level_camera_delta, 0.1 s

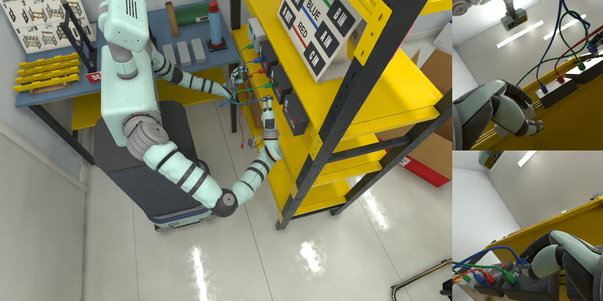R 114 762 661, -3 0 100, 0 -100 0, 8, tips 13 28 105, 18 50 105, 3 50 106. L 65 881 935, 88 -46 -13, 47 88 9, 34, tips 13 -16 104, 18 -62 105, 4 -62 105. Base. Camera 1829, -4 86 50, 100 5 0

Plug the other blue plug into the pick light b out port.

R500500500500500500492t501520492i499488495m500493497 Lt499500500i500500500m500500500 B500500500
